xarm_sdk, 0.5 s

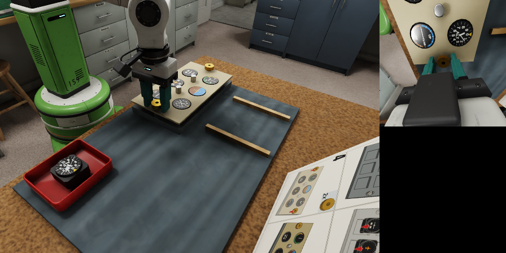R 731 -279 65, 0 0 -100, 100 6 0, 40. Camera 1037 -670 421, -35 66 -66, 87 50 4
arm.set_servo_cartesian([730.9, -278.6, 64.7, 180.0, -0.2, 93.2])
arm.set_gripper_position(360)

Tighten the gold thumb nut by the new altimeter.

arm.set_servo_cartesian([731.7, -278.7, 64.6, 180.0, -0.2, 93.0])
arm.set_gripper_position(277)
